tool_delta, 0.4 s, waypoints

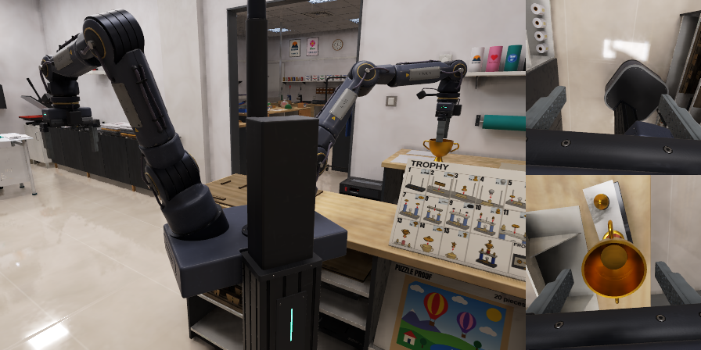R 637 174 1129, 0 100 0, 59 0 81, 97. L -542 177 899, 0 100 0, 57 0 82, 110. Base. Camera 1361, 0 27 96, 100 0 0

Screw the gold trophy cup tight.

R500501514500500440500 L500500500 B500500500
